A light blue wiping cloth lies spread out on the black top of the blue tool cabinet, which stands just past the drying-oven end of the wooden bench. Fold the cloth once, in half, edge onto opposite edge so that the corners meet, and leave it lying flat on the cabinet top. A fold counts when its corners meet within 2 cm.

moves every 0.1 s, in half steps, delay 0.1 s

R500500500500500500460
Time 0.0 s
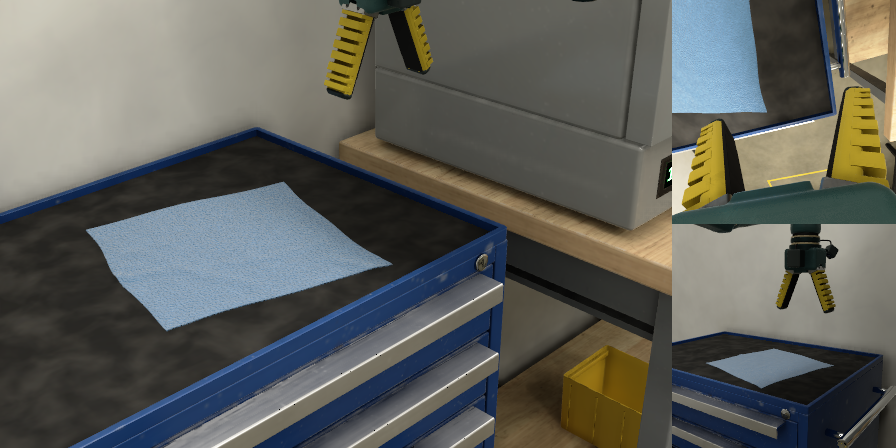C526 R509585513500600500574500567092e551534451

R489506489500496500460
R471518471500490500460
R453528452500486500461
R440534440500482500500
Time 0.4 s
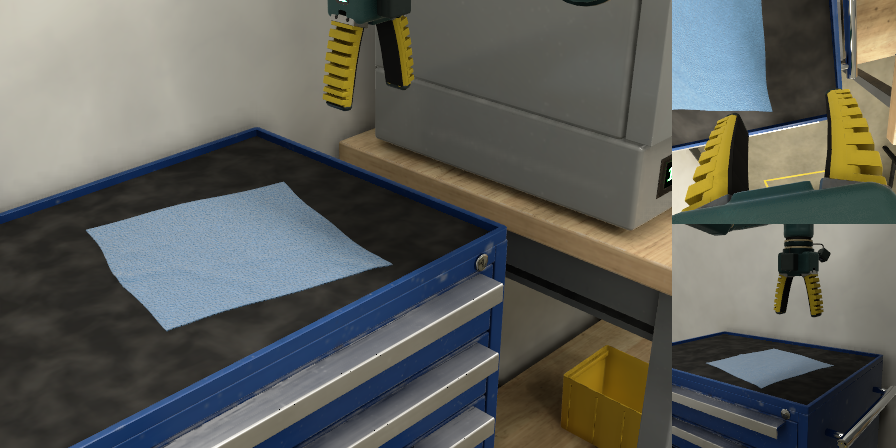C526 R505588509500600500571500570067e550535450

R433538434500480500500
R433538434499480502500
R433538434499480502500
R434540432499480502500
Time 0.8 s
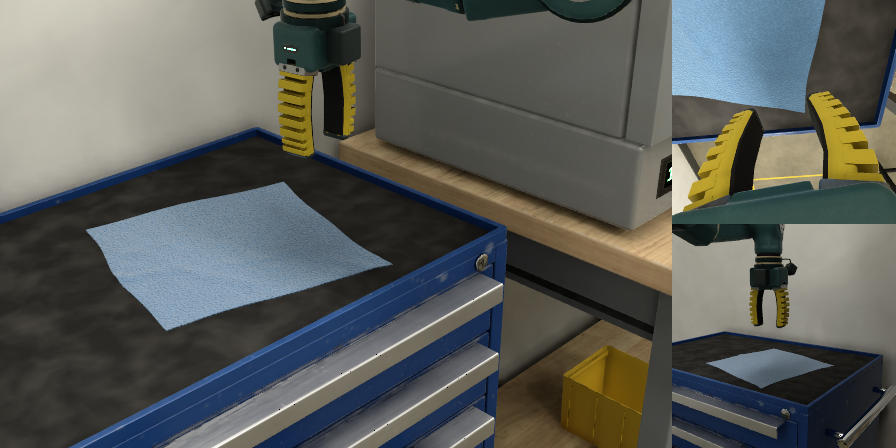C526 R490596494500600500560500580047e548537447

R432538431499480502500
R433538434499480502500
R431538433499480502500
R432540431499480502500
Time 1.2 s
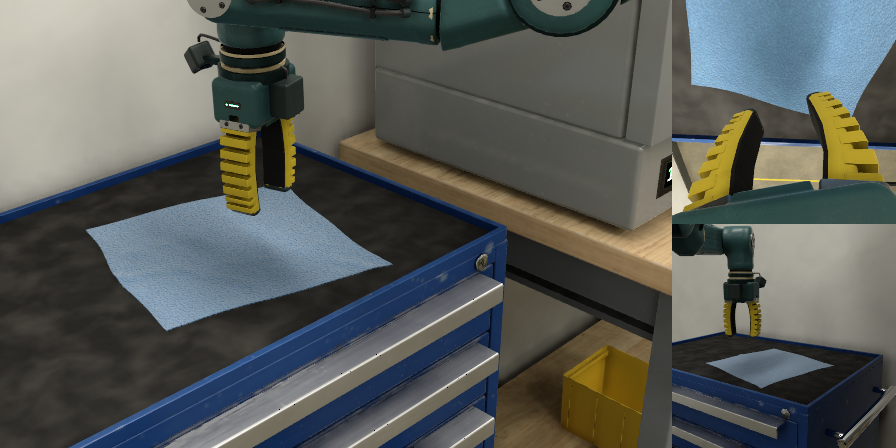C526 R475605480501600500547500588047e542539446

R433538434499480502500
R435536436499480502500
R441532442499482502500
R451526451499486502500
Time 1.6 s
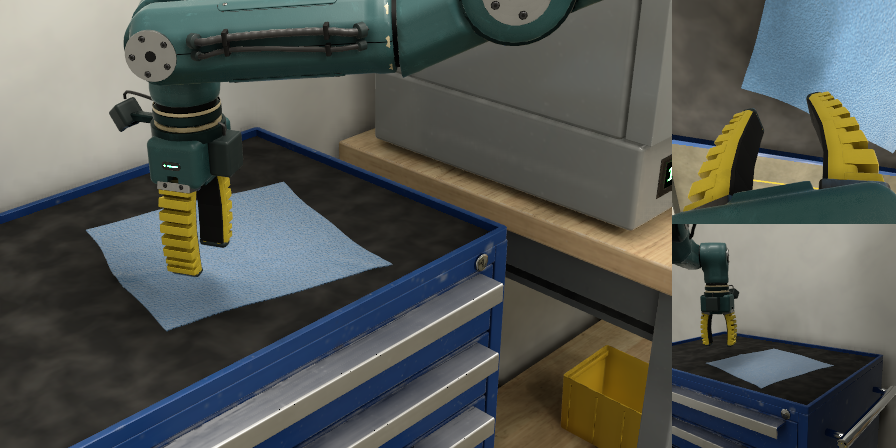C526 R461613465501600500533500595047e532540443

R469518471499490502500
R486506490
hold
hold
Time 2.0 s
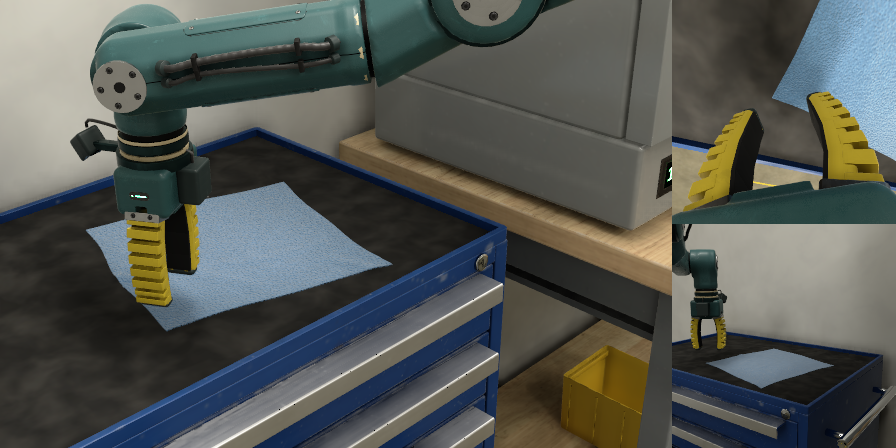C526 R455616460500600500527500596047e525540441

R499502502
R503518511
R507534521
R505538518
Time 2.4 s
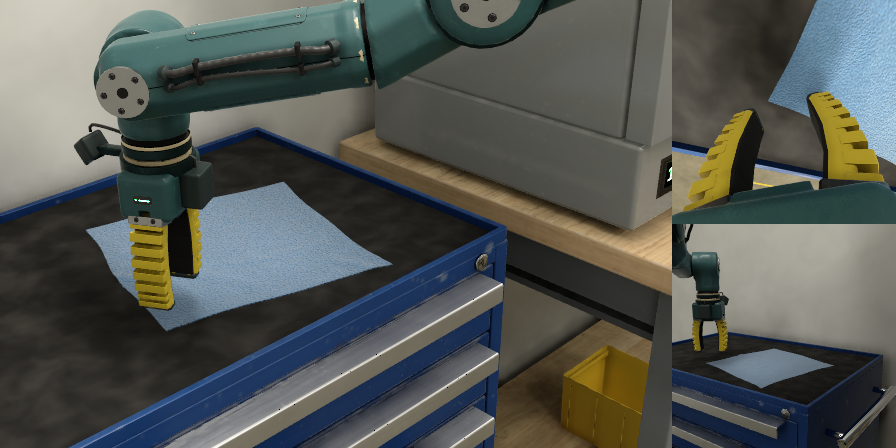C526 R456619461500600500527500596047e525540441

R501536511
R501530504
R501522502
R500512500
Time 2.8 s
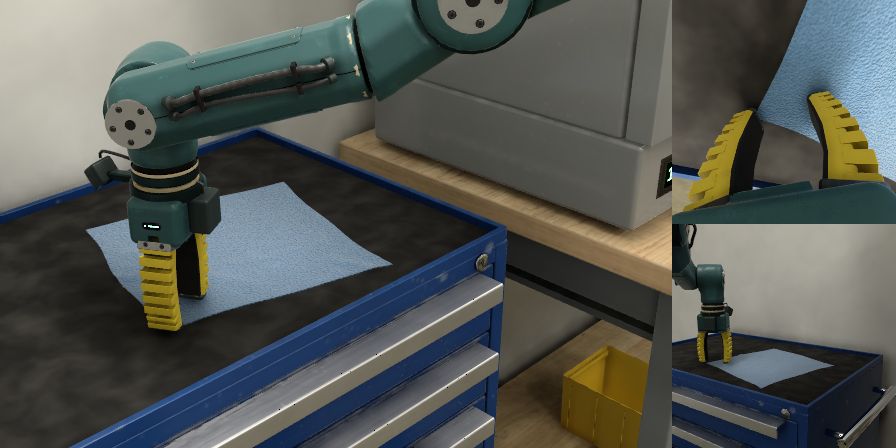C526 R456626463500600500527500596047e523541443

hold
hold
R503504503500500500490
R504504509498500499490
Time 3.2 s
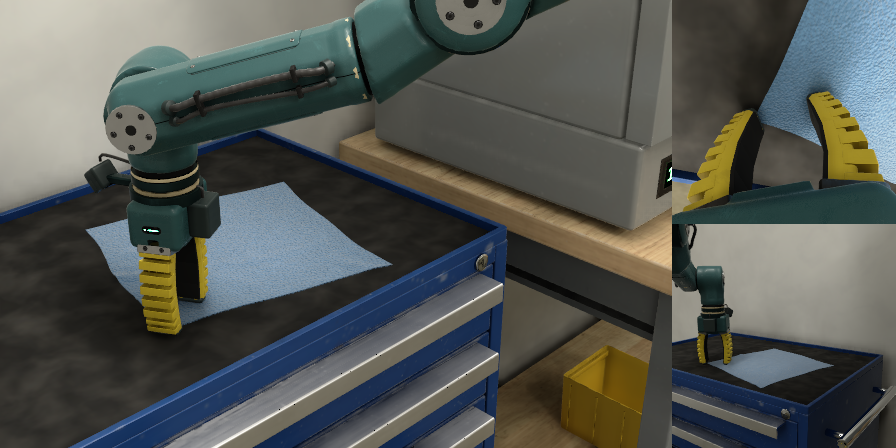C526 R456627464500600500527500596047e523542443

R505504512498500499490
R506506510500500500490
R507506512500500500490
R508506510498500499490
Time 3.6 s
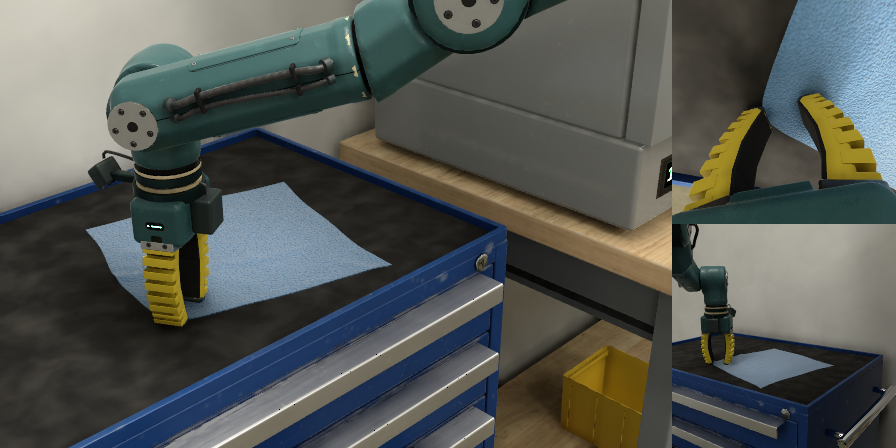C526 R457627466500600500527500596029e523542443

R505506505500500500490
R504506501500500500490
R502504499498500499490
R502504499498500499492
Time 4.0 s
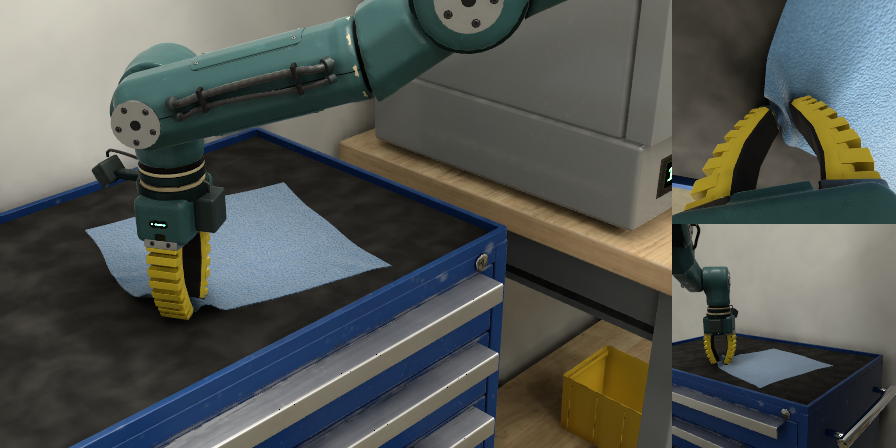C526 R457627467499600500527500596013e523542444

R502504499500500500494
R502500499
R503484503500504500500
R506466510500510500500
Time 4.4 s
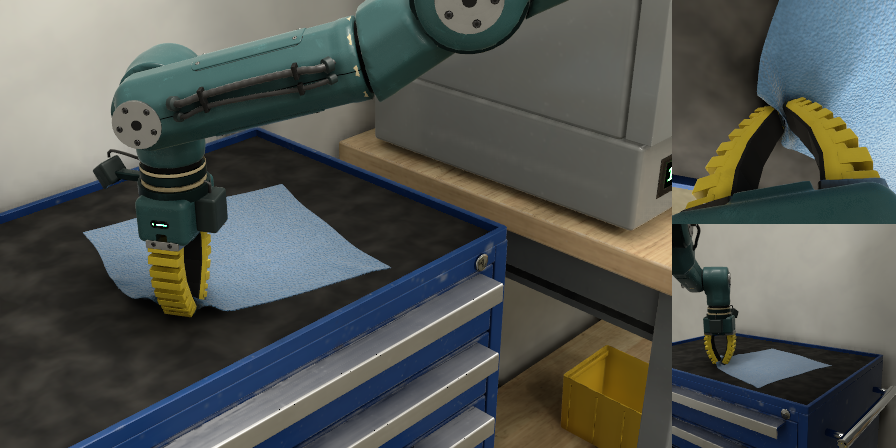C526 R457627467500600500528500596004e523542444

R512454526500516500500
R520452541501518498500
R529454562501520498500
R533458576498520499500
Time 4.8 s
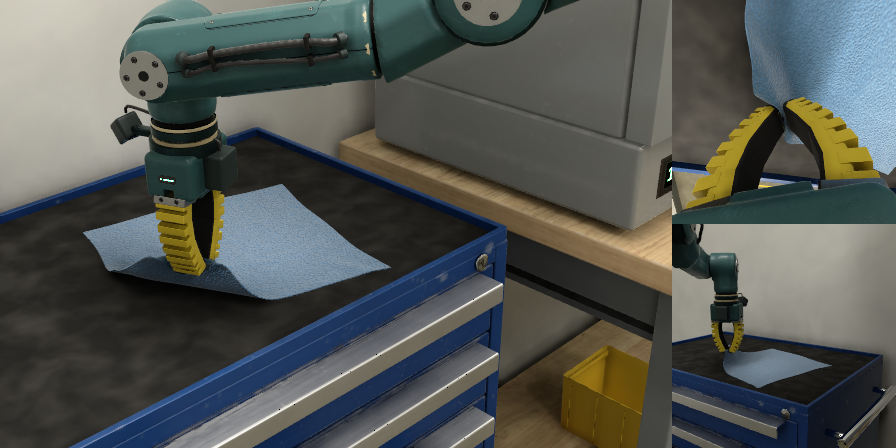C526 R461617474500600500539500592005e527541445

R539470585498520499500
R542482590501518498500
R543496593501518498500e501488534
R542508590501520498500e496490536
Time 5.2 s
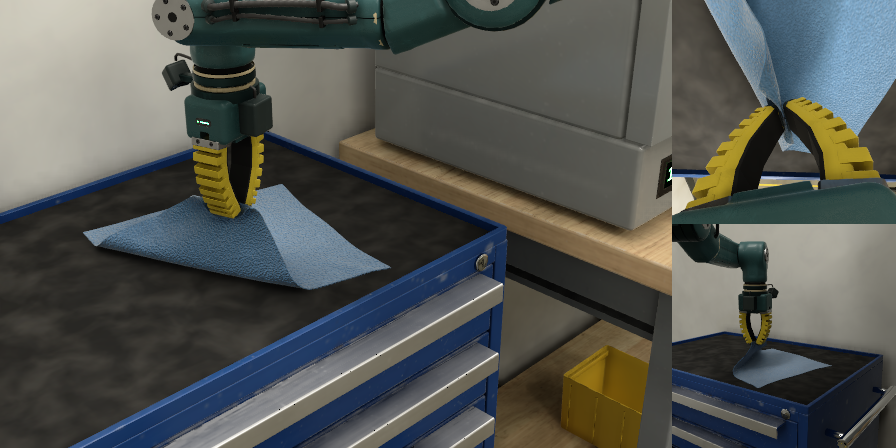C526 R470611494500600499552501585005e531540452

R539526583502522499500e494498536
R534540574502522501500
R521544551502520501500
R511544528502518501500
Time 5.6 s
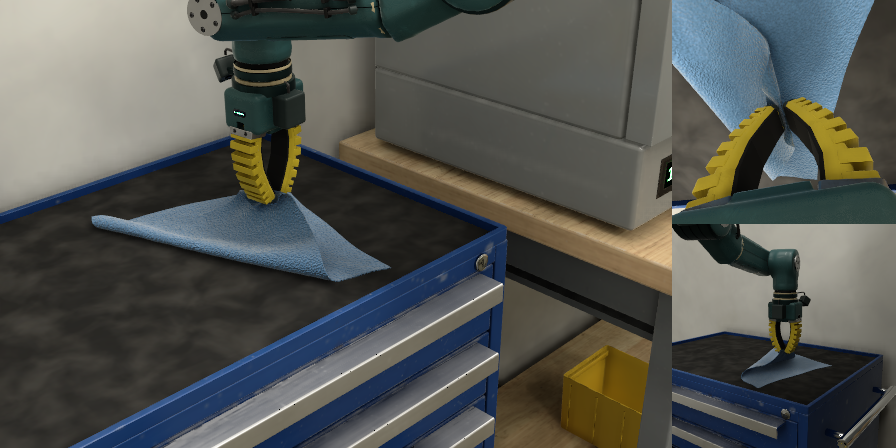C526 R478618511500600499565501576005e529539460

R504530507
R501510502502504501500
hold
hold
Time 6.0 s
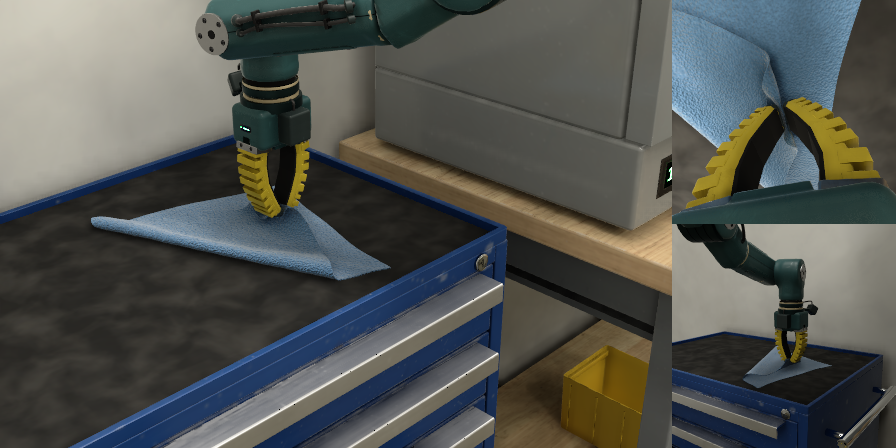C526 R479623513500600500571500571005e528539463

R517500505500510500500
R536500512500520500500
R545500510500528500500
R543500502500532500500
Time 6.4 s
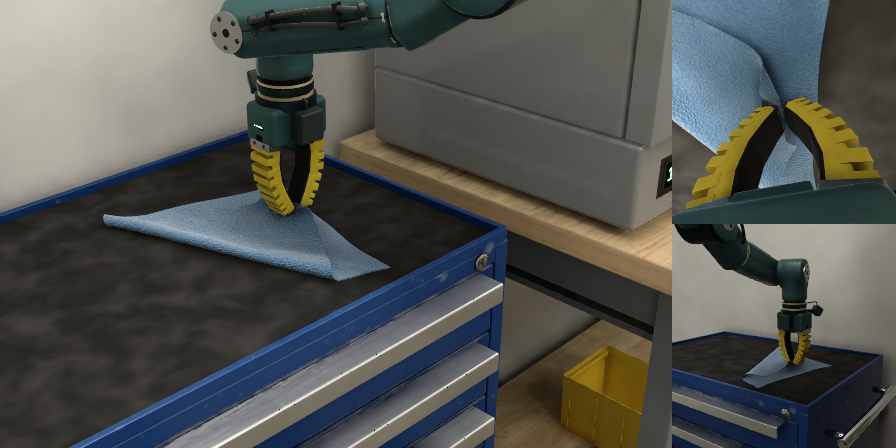C526 R484623515500600500577500563005e531540462

R542502491500532500500
R539502486500532500500
R533500478500534500500
R528500473500534500500
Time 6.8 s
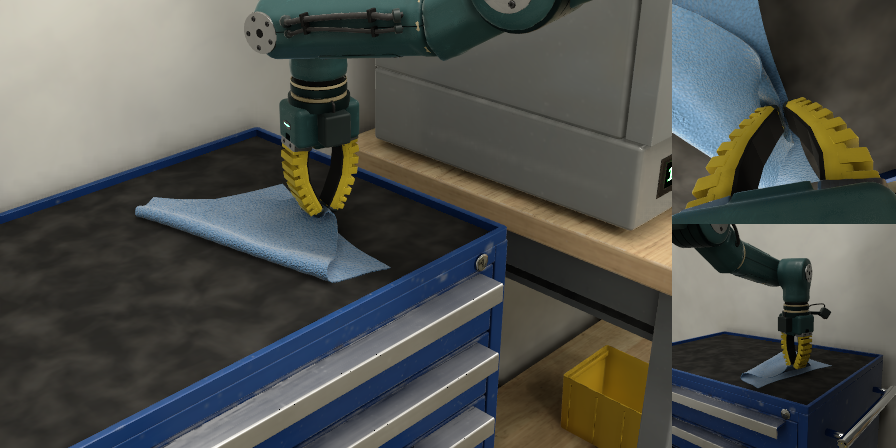C526 R493623513499600500591501542005e538542458

R524502467499532498495
R520502466498532499500
R514504462500532500500
R513506460500534500500
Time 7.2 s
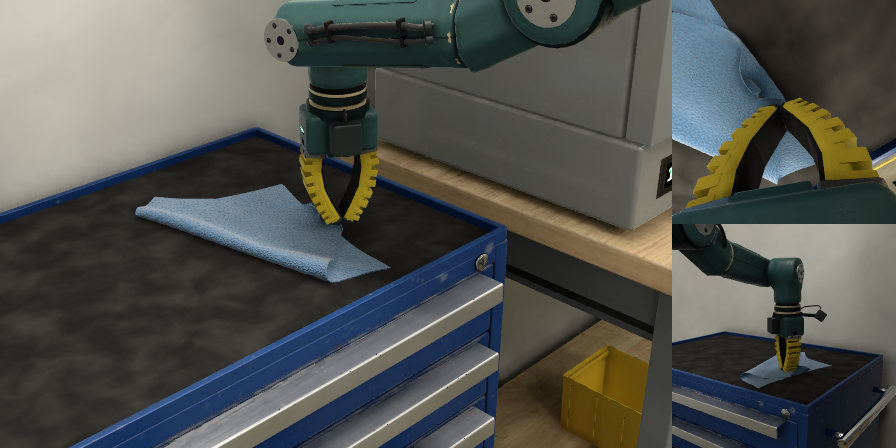C526 R498623505500600500598500517000e545544452

R505506460500534500500
R502504471500522500500
hold
hold
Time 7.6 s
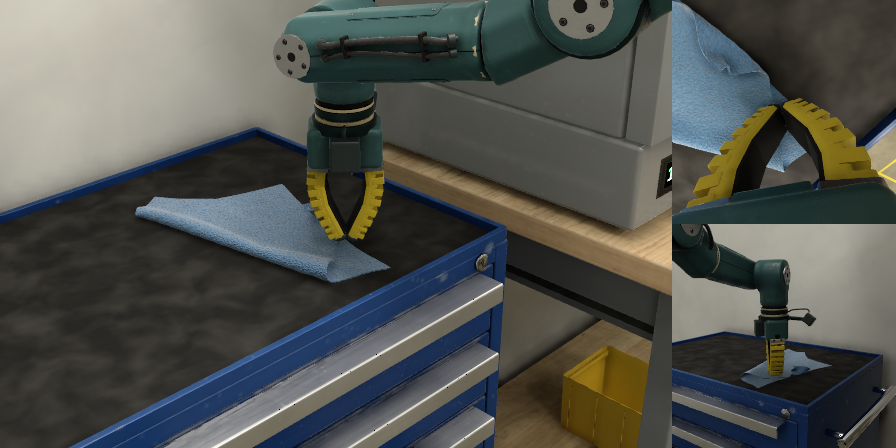C526 R499624498500600500600500498000e550545447

hold
R499498502500498500540
R495488511500488500540
R490480522501476498540
R486480529501472498531
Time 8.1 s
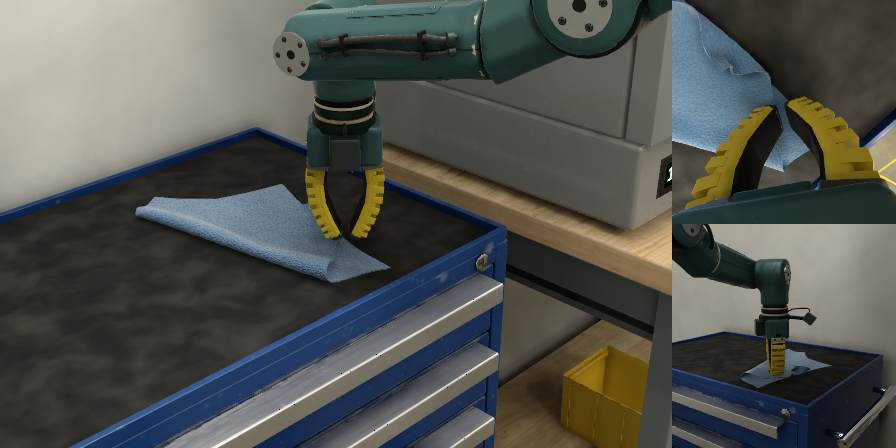C526 R498623499500600500600500502013e549544448

R488484530501470498500
R488486530501468498500
R486490529501470498500
R485494531501470498500
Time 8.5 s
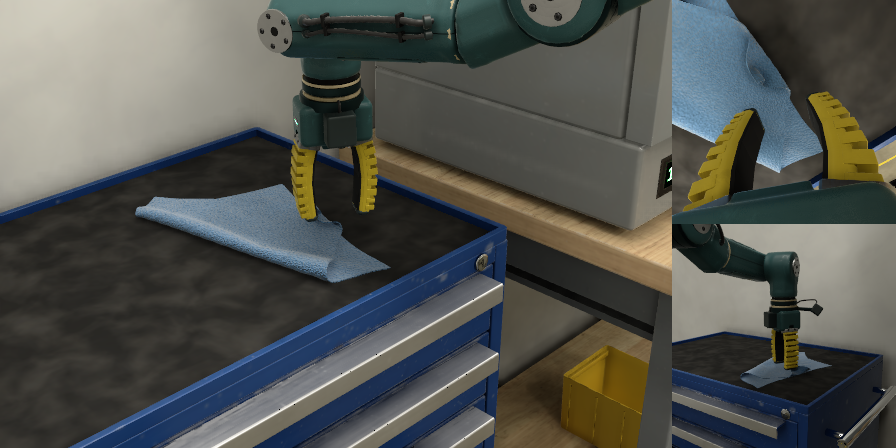C526 R496619506501600501597499525045e545543452

R486498529501470498500
R487504525501472498500
R490510522501476498500
R494520513500486500500
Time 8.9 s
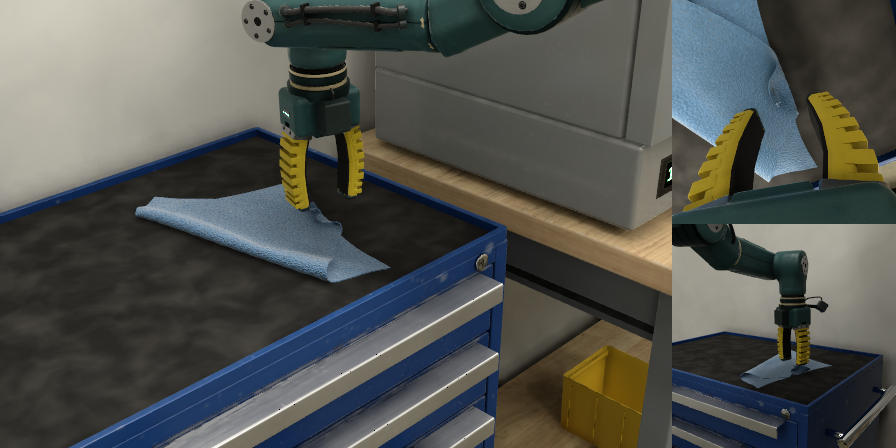C526 R492619512502600501589498546045e539542457

R498528506
R505528504
R509522505
R509516505
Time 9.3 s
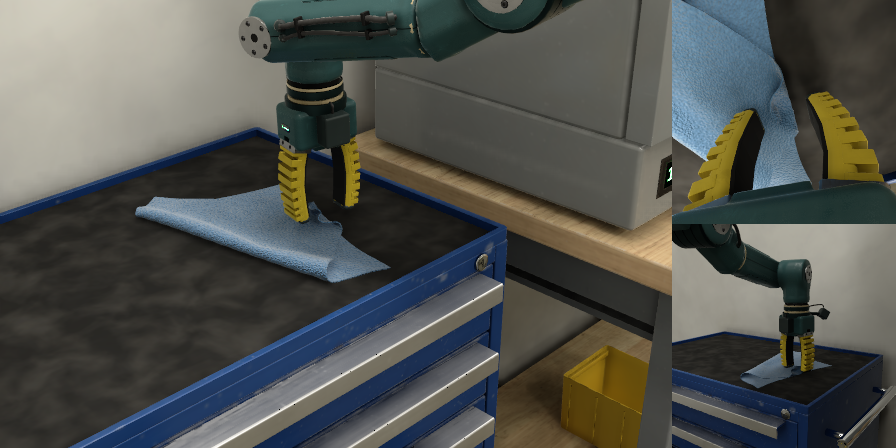C526 R492624514502600501586498551045e537543459

R507510504500500500487
R500506500
R493504494501500498478
R489502493
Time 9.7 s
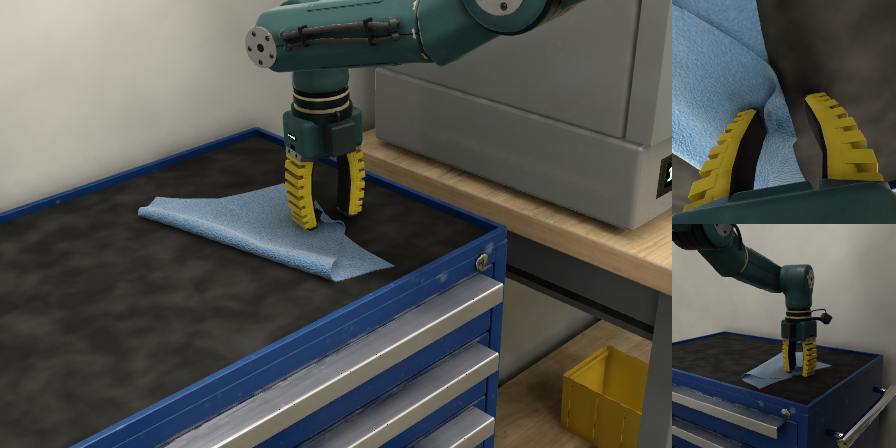C526 R493626515502600501586498551035e537543460

R489500493503500497486
R488500492
R488500492501500498491
R489500495501500498494
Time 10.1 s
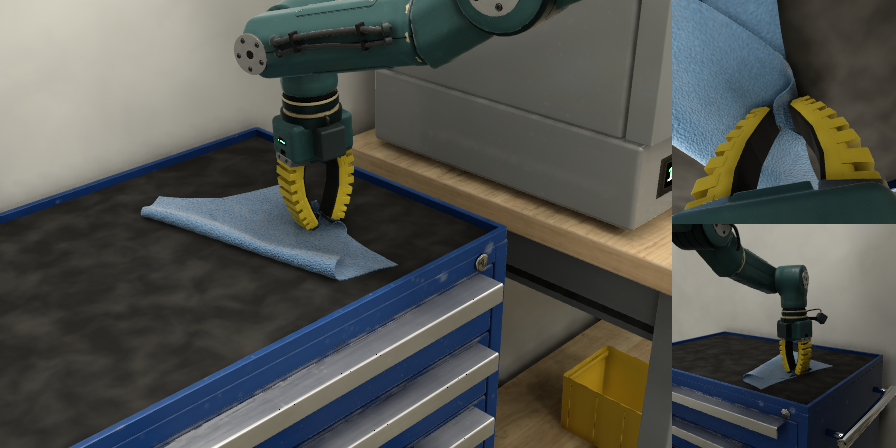C526 R491627513504600502586495551013e535543459

R489500493
hold
R496498499499500502500
R498494499496500505500
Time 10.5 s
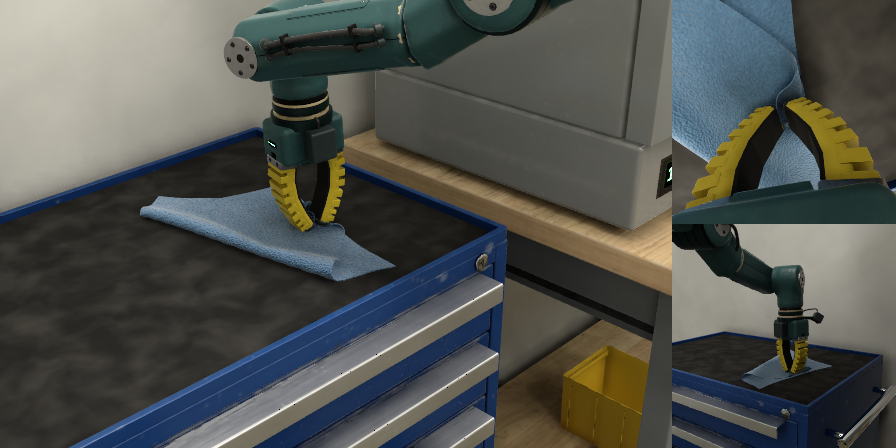C526 R489627512505600503586494551005e534543459

R500490500495500509500
R500486500
R501484498
R498488501
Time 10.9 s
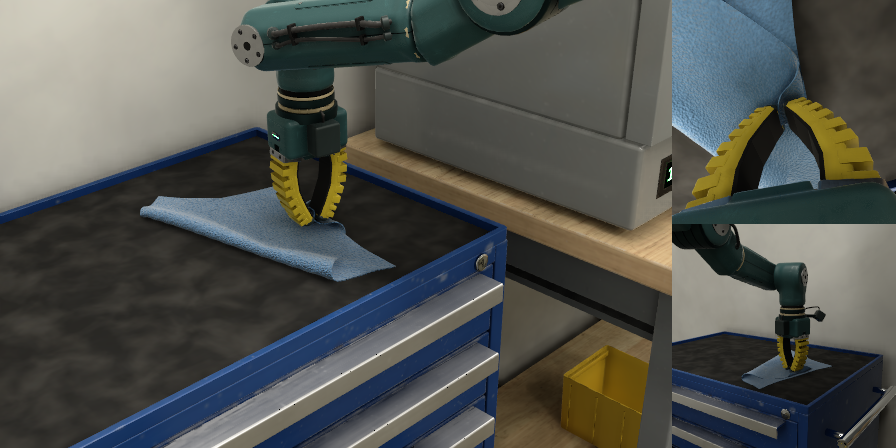C526 R489625512501600500586499551005e536543459

hold
hold
hold
R517500498499510502500
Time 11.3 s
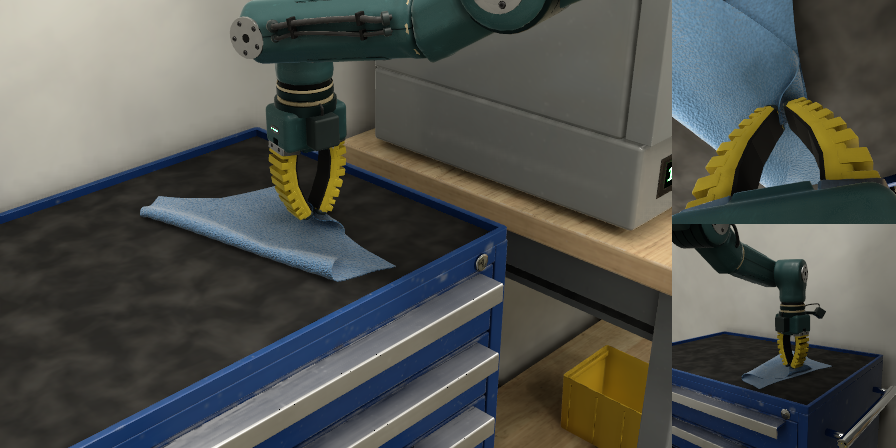C526 R489623512500600500586499551005e536543459

R532498496499522502500
R538500490498530499500
R533498486500532500495
R529500477500532500500
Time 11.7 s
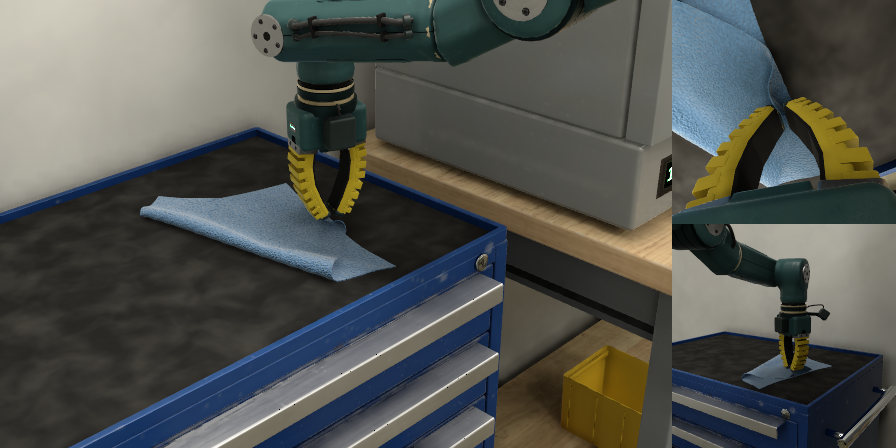C526 R495623511500600500593500536005e541544456

R525502470500534500500
R516504465500534500500
R511506461500530500500
R504504476500518500500
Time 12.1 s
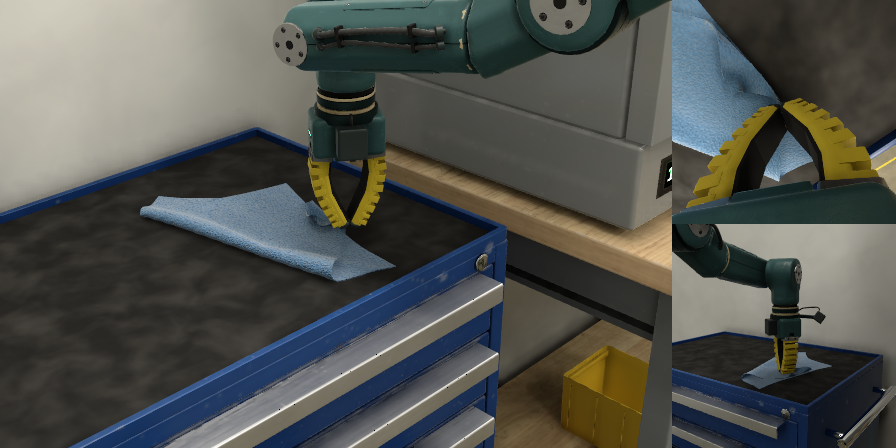C526 R500623503500600500599500511000e547545451

hold
hold
R500500500500500500500
hold
R498498499500498500514
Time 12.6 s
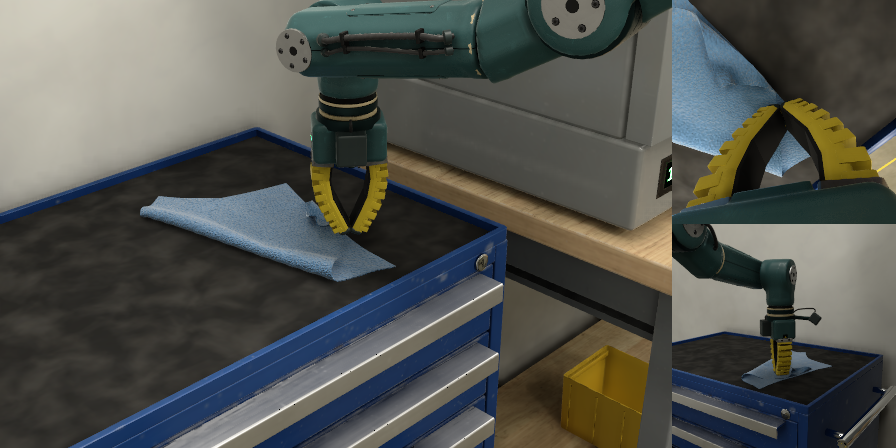C526 R500624502500600500600500505000e549545449

R482486505501488498500
R462474510502476494500
R448474515502468492500
R448482515502466492500
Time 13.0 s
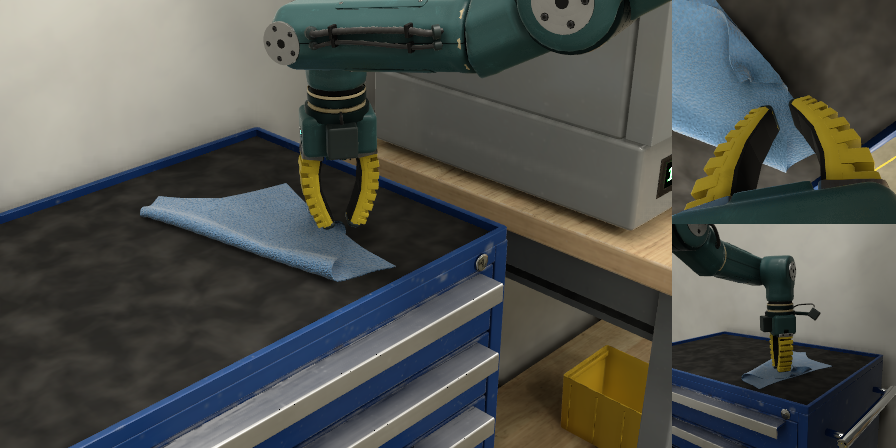C526 R496621503501600501599498515015e546544450

R446490516502466494500
R446498516502468494500
R455506514502472494500
R466512509501478496500
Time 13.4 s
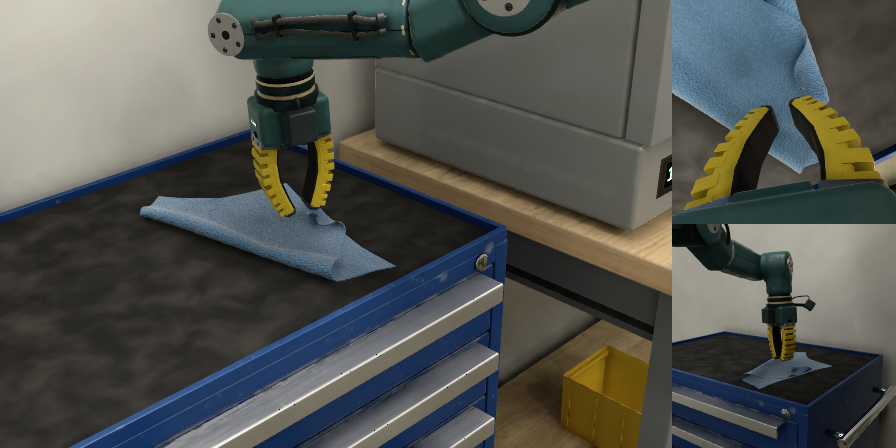C526 R484618506506600503592493539015e534542456

R484522504501488498500
R497528503
R505526504
R507520504
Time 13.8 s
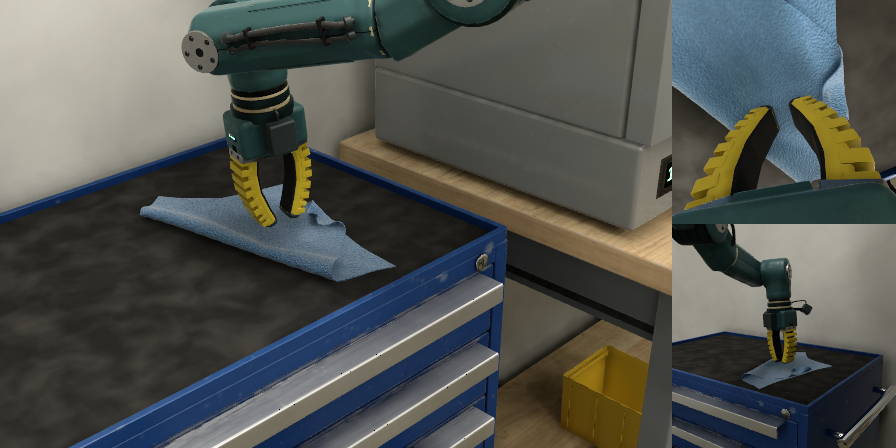C526 R480623508508600504587490549015e528541459

R508516502
R507512504500500500510
R509506507499500504500
R512502508496500505522
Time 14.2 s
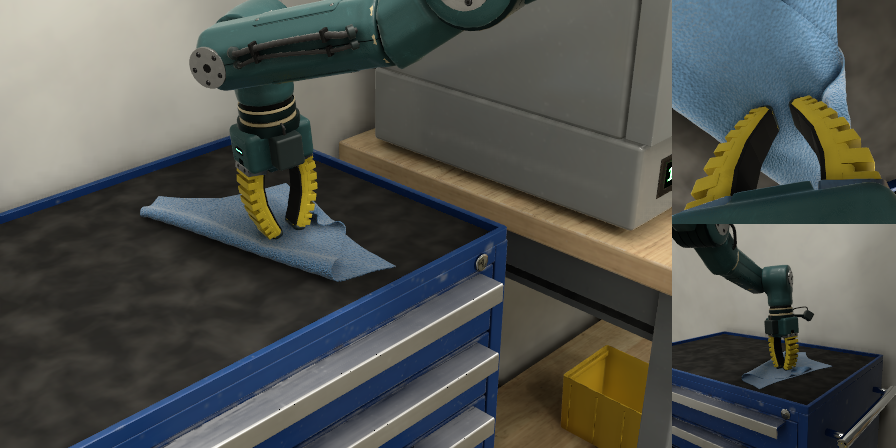C526 R481627509508600504587491549016e528542459

R515502504496500505500
R513502504497500503514
R515504506498500501500
R515504506499500502514
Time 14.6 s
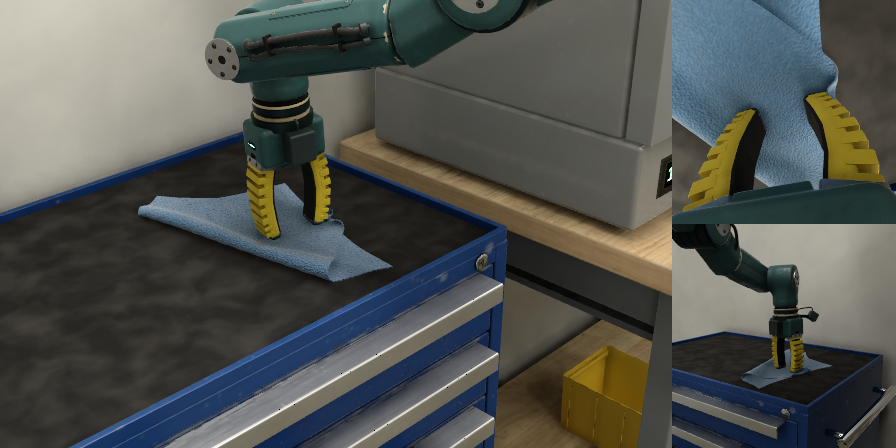C526 R484626510504600502587495549047e531542459

R517504507499500502500
R517504507498500501514
R517506507498500501500
R515506506499500502511
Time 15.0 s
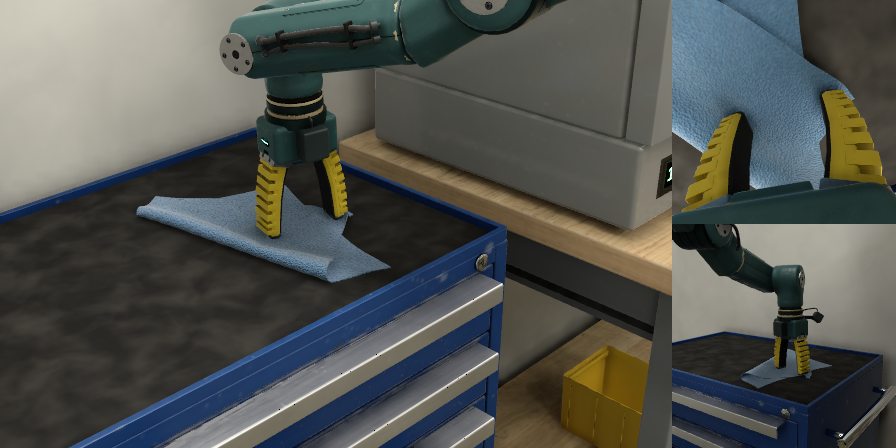C526 R487627512502600501587498549071e533543460

R515506506499500502500
R513506506499500502508
R512508508
R511506507499500502500
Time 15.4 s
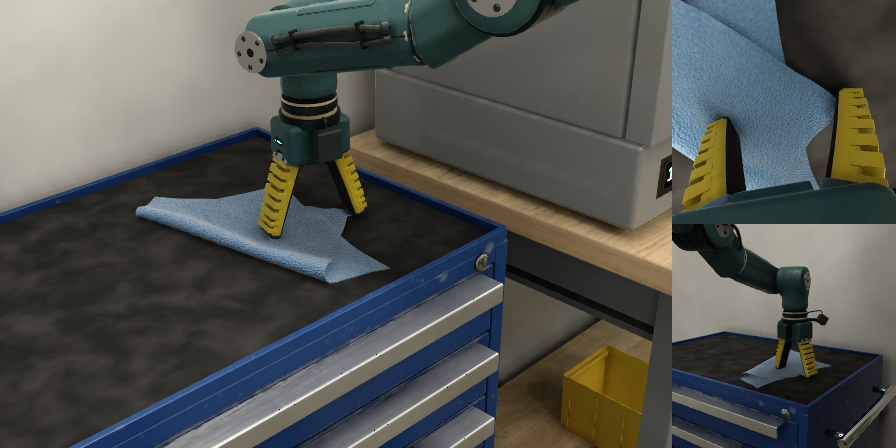C526 R490628513500600500587500549089e535544460

R508506502
hold
R502504499
hold
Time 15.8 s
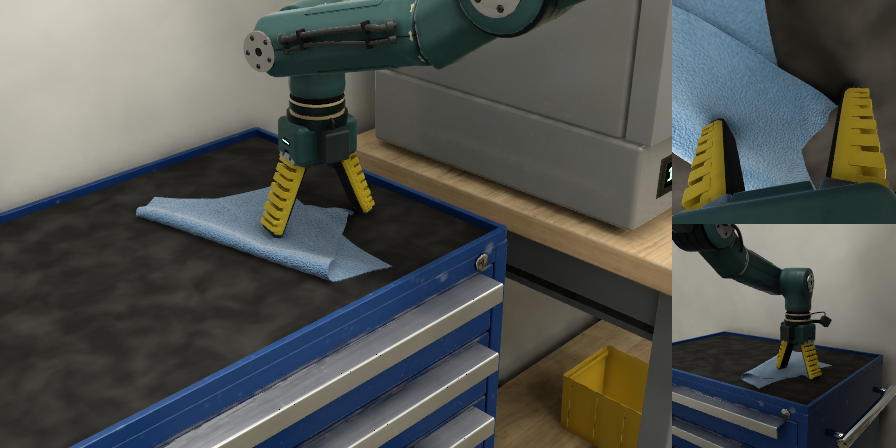C526 R491628514498600500587502549091e536544460

R502504499498500499500
hold
R502506499
R502504499
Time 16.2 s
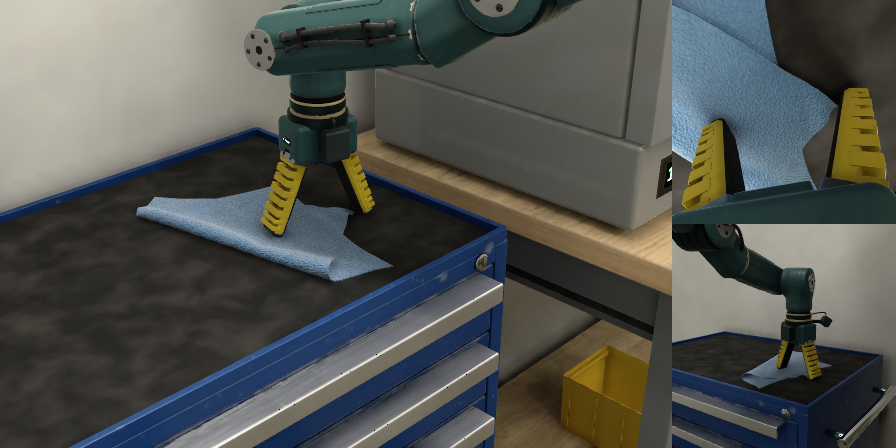C526 R491628515498600499587502549091e536544461

R502492499501500498500
R504478499501500496484
R509468507
R518468511501500498471
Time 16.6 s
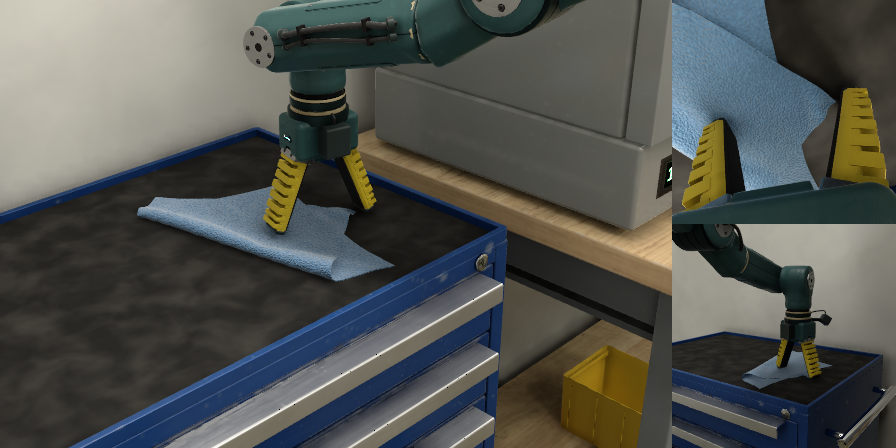C526 R492626514500600500587500549087e537543460

R527476514
R526482518500500500481
R524490517
R522496512
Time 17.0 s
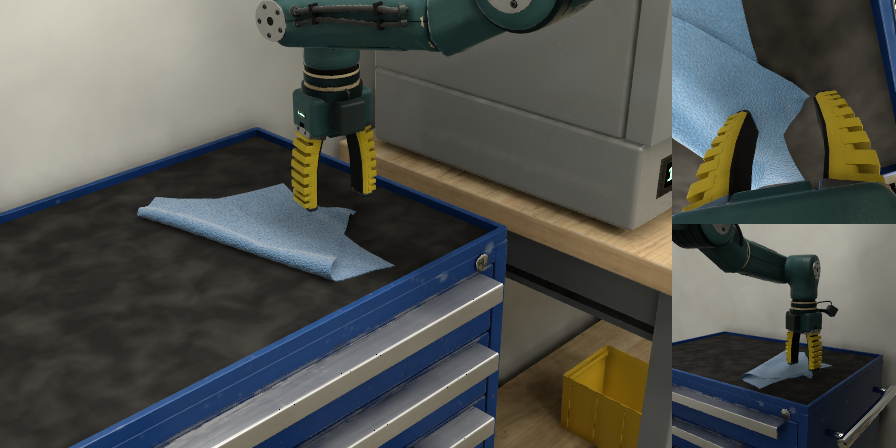C526 R497620517500600500587500549053e540543460

R513500506
R503500503
hold
hold
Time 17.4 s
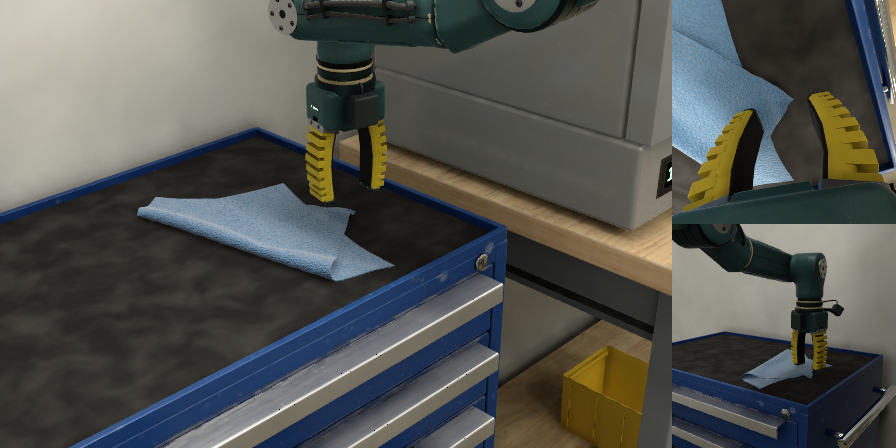C526 R500620519500600500587500549047e541543460

R488516492499500502500
R477528487498500506500
R480528488
R491522495
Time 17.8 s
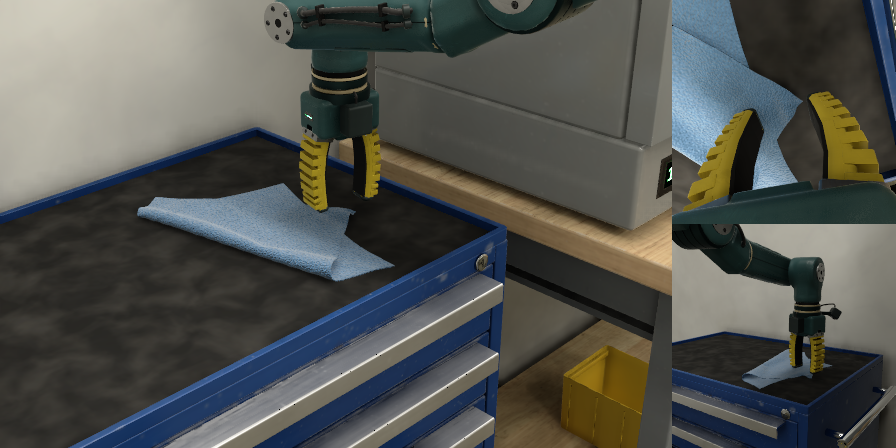C526 R497623518498600499587502549047e540543460

R497518497500498500500
R498512499500498500492
R494504498
R495504495500500500490
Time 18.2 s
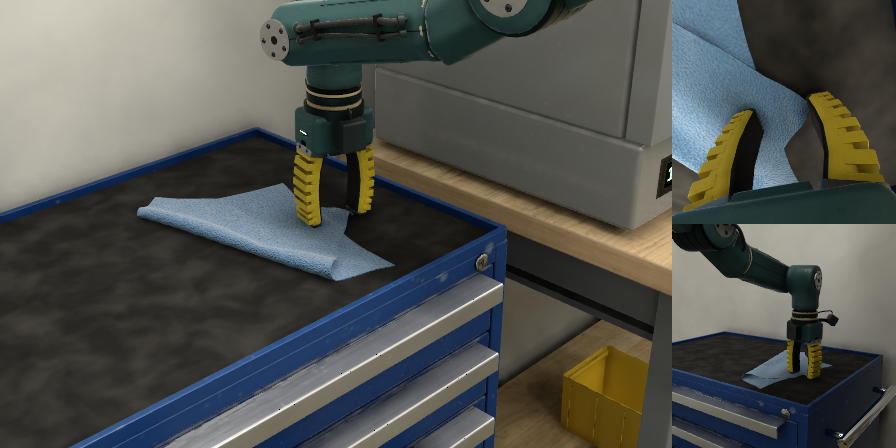C526 R495627517498600499587502550045e538544461

R493504494500500500490
R493504494500500500490
R493504494501500498490
R495504495501502498490
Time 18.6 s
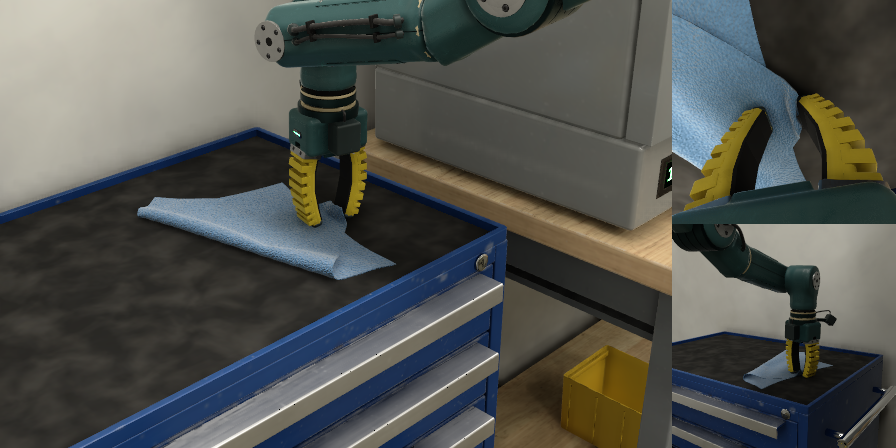C526 R494627516497600499587503550028e538544461

R493504494500502500490
R495504495500500500490
R497504495
R501504498498500499497
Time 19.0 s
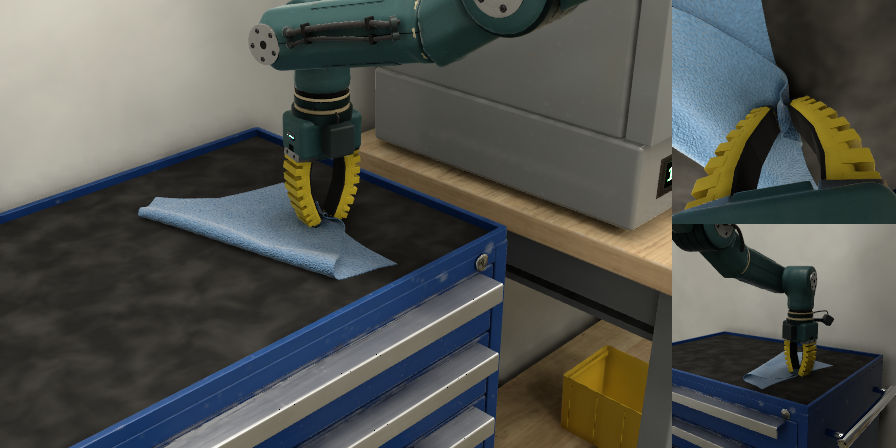C526 R492627515498600499587503549012e537544460

hold
R502502499500500500495
R502502499500500500495
hold
